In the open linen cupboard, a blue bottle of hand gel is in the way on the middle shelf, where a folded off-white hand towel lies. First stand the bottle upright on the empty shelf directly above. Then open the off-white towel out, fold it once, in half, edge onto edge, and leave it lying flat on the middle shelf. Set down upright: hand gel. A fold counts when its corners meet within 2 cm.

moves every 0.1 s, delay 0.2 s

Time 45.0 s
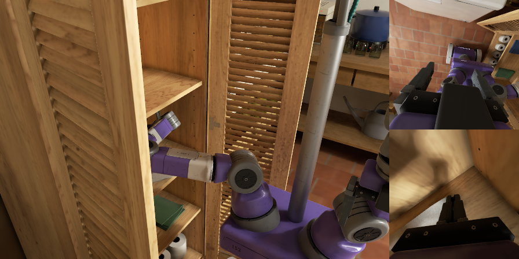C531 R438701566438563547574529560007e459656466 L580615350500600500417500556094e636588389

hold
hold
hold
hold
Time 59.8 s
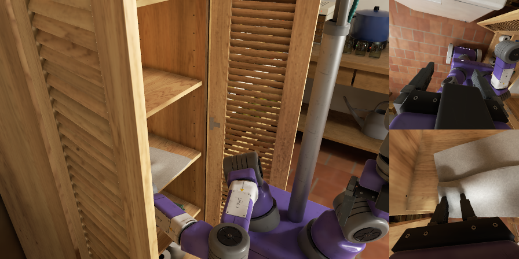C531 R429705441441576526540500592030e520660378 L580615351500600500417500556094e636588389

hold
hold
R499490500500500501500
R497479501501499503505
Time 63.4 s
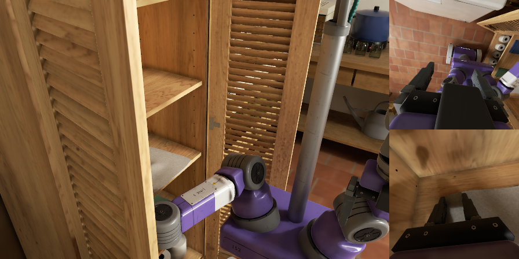C531 R377705470437564545558499582038e477666405 L580615350500600500417500556094e636589389

R484501520501506502500
R491501511
R497502504
hold
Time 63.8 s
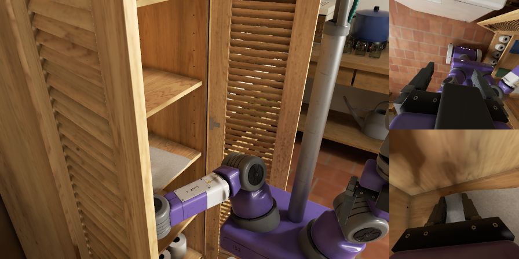C531 R371705478440562551565500576038e472668412 L580615351500600500417500556094e636589389

hold
R502488500
R506476502501499501509
R518472506501498502500
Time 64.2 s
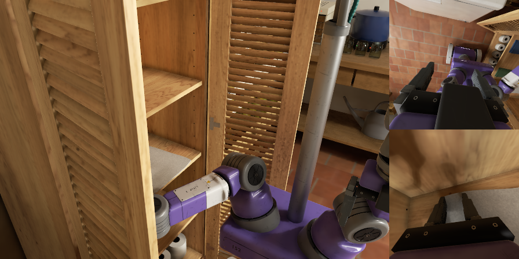C531 R371703479440562551565500576038e471667412 L580615351500600500417500556094e636589389

R533476512501498501520
R543484517501498501500e517478480
R549493520500498500526e516487482
R551498521501498500500e513494486
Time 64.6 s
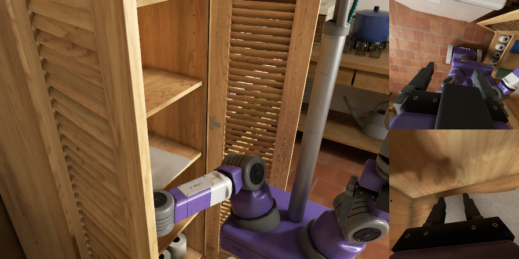C531 R383693483437559550562500578057e477657405 L580615350500600500417500556094e636589389

R551497521501498501511e512499487
R551498521501498500500e508504491
R550497521501497500510e504504495
R549497521e500504500
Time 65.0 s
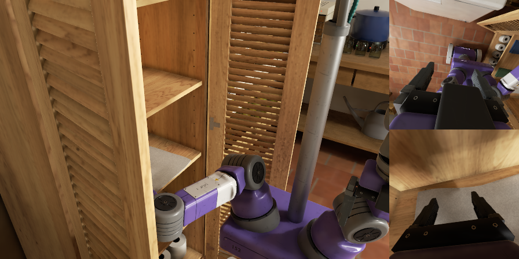C531 R406692492435558548559500580080e482656400 L580615350500600500417500556094e636589389

R546497520500498501504e496504504
R537498516e495502504
R525499511500499500500e495500505
R513500506e496501504
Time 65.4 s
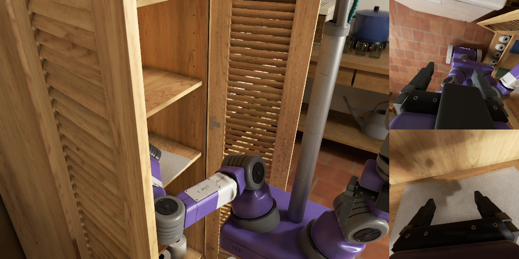C531 R426690501432557546557500582094e481658400 L580615351500600500417500556094e636589389

Re498501502
hold
hold
R501509499501499500500
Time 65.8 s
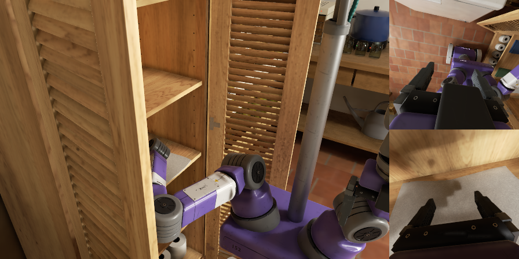C531 R429690502432558546556500583094e480658401 L580615351500600500417500556094e636588389

R502518498501498501500
R503523498501498501500
R502524498501498501500
R501522498
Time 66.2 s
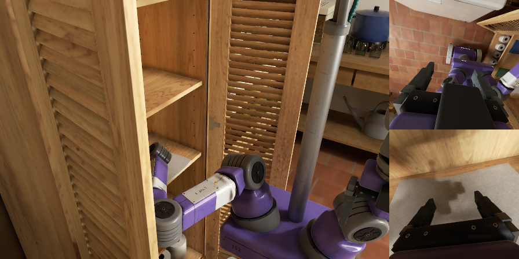C531 R430697501431556545554500584094e480664401 L580615351500600500417500556094e636588389

R500518499
R500510500
hold
hold
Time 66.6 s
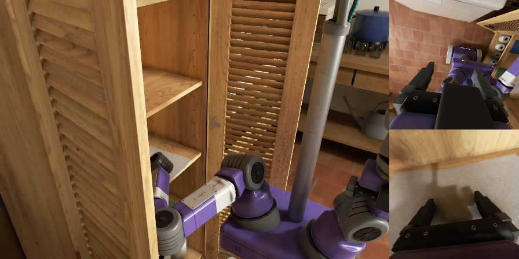C531 R430704501430556545554500584094e481669401 L580615350500600500417500556094e636588389

hold
hold
R500501500
R500502500
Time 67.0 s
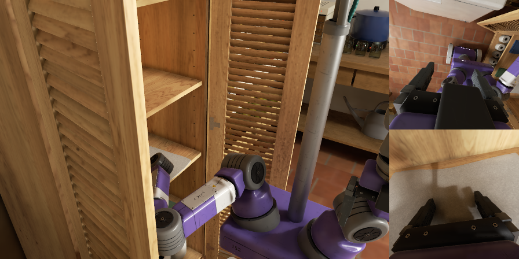C531 R430704501430556545554500584094e481670401 L580615350500600500417500556094e636588389

hold
hold
R500502500
hold
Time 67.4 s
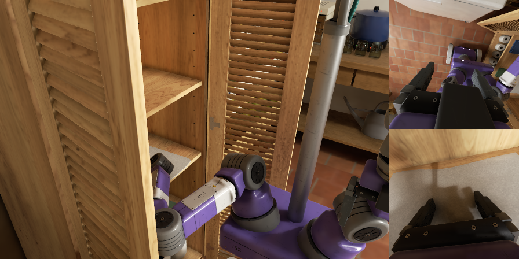C531 R430704501430555545554500584094e481670401 L580615350500600500417500556094e636588389

hold
R498502501
R495502504
R493503506500501499500
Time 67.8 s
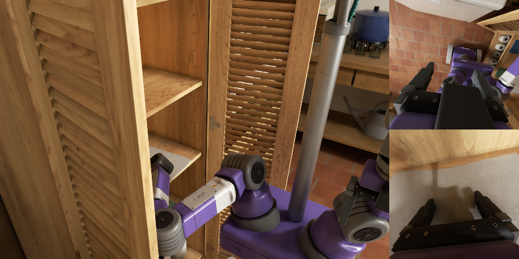C531 R430704501430555545554500584094e481670401 L580615350500600500417500556094e636588389

R491503506500502499500
R491503506
R491503506500501499500
R493503505500501499500
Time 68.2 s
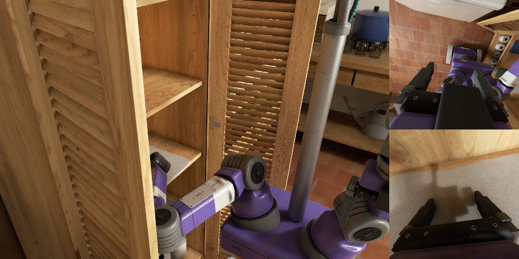C531 R427705503431556546555500584094e479669402 L580615350500600500417500556094e636588389

hold
hold
hold
hold
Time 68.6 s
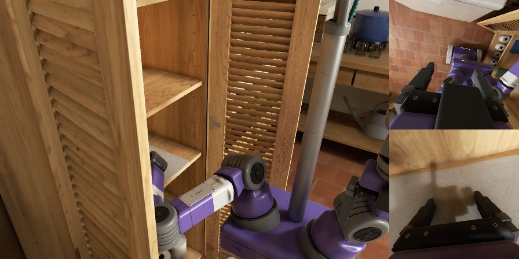C531 R425705504431556546556500583094e478669404 L580615350500600500417500556094e636588389

hold
R498504500500500499490
R498504500500500499490
R499504500500500499490
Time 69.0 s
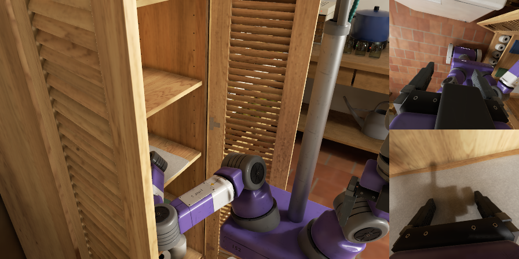C531 R425705505431556546556500583094e478669404 L580615350500600500417500556094e636588389

hold
R499504500500500499490
R499504501500500499490
R500504500500500499490
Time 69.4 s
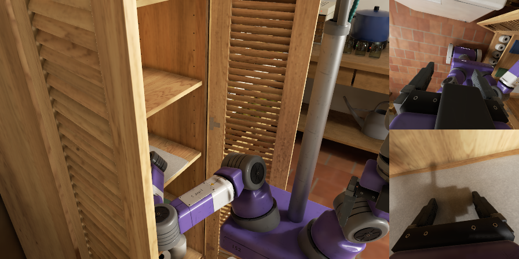C531 R425705504431556546556500583077e478669404 L580615350500600500417500556094e636588389

R500504500500500499490
R500503500500500499490
R500504500500500499490
R499504500500500499490
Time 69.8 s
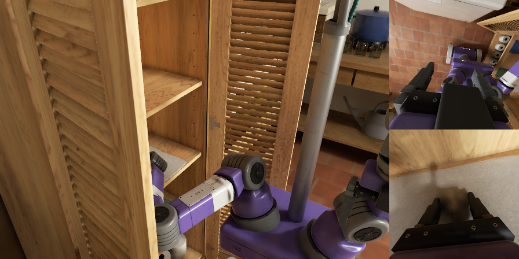C531 R425705505431556546556500583055e478669404 L580615350500600500417500556094e636588389

R499504500500500499490
R499504500500500498490
R499504500500500499490
R500503500500500499490
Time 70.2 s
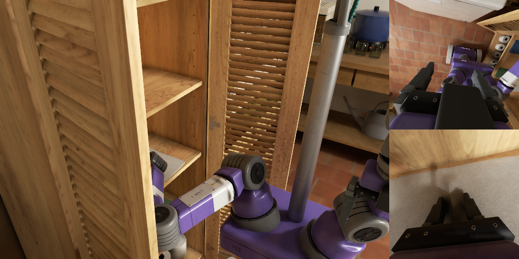C531 R425705505431556547556500583036e478669404 L580615350500600500417500556094e636588389

R500504500500500499490
R500504500500500499490
R500504500500500499490
R500504501500500499492
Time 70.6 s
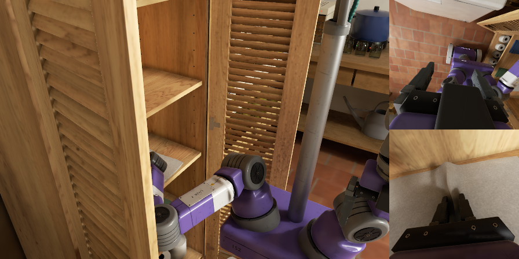C531 R425705504431555547556500583017e478669403 L580615350500600500417500556094e636588389

R500503500499500499492
R500504501499500499495
R500504501500500499495
hold
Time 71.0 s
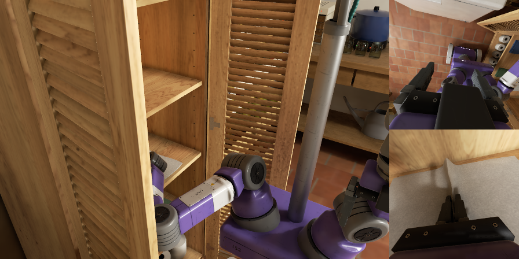C531 R425705504431556546556500583009e478669404 L580615350500600500417500556094e636588389

hold
R500503501
hold
hold
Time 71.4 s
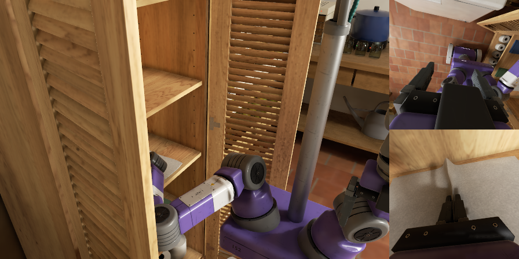C531 R425705504431556547556500583009e478669404 L580615350500600500417500556094e636588389

R500490500
R499479499501499500500
R497464496
R495455492501499502500e507471492
